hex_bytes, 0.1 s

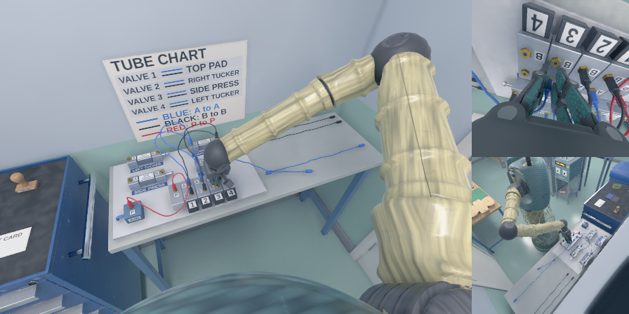R -80 683 534, -13 92 37, -94 1 -34, 14. Base. Head -18 47. Camera 766, 0 73 68, 100 0 0

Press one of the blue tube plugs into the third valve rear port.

7F57FD7E6800800800FFF800800800800800
